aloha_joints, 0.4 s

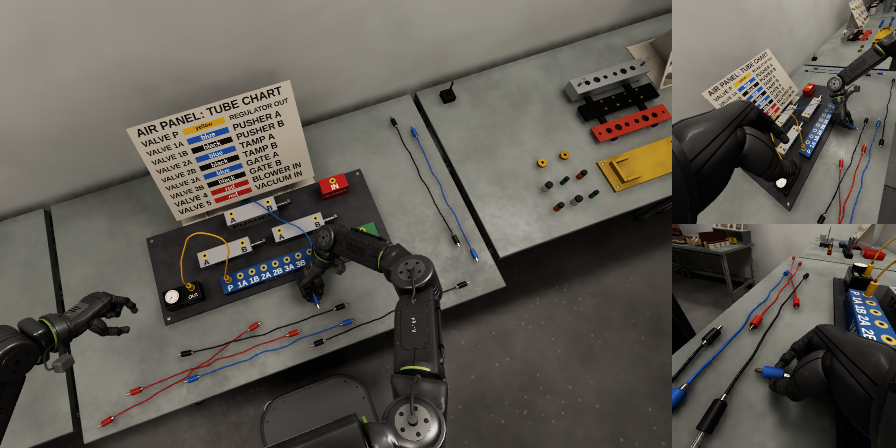R joints 62 31 -103 61 133 -67 -66, 421 -135 11, -57 -1 -82, 6 100 -5, 3, tips 13 28 104, 16 49 106, 6 37 55, -8 34 51, -18 33 46. L joints 75 76 -58 117 112 -67 13, 433 219 379, -24 -35 -91, -82 57 0, 14, tips 12 -21 105, 13 -58 105, 5 -37 62, -8 -34 55, -18 -33 50. Torso joints 849. Base. Camera 186 -123 1220, 33 -11 -94, -34 -94 -1
[1.312, 1.329, -1.020, 2.044, 1.953, -1.161, 0.229, 0.17, 0.012, -0.021, 0.105, 0.013, -0.058, 0.105, 0.005, -0.037, 0.062, -0.008, -0.034, 0.055, -0.018, -0.033, 0.050, 1.089, 0.543, -1.792, 1.057, 2.313, -1.171, -1.144, 0.04, 0.013, 0.028, 0.104, 0.016, 0.049, 0.106, 0.006, 0.037, 0.055, -0.008, 0.034, 0.051, -0.018, 0.033, 0.046, 0.849, 0.000, 0.000, 0.000]

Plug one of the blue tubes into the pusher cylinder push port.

[1.313, 1.329, -1.019, 2.044, 1.954, -1.163, 0.231, 0.17, 0.012, -0.020, 0.105, 0.012, -0.058, 0.105, 0.005, -0.036, 0.062, -0.008, -0.034, 0.056, -0.018, -0.033, 0.050, 1.140, 0.589, -1.802, 1.150, 2.312, -1.165, -1.090, 0.00, 0.014, 0.042, 0.099, 0.016, 0.034, 0.100, 0.006, 0.038, 0.053, -0.008, 0.035, 0.048, -0.018, 0.034, 0.044, 0.848, 0.000, 0.000, 0.000]
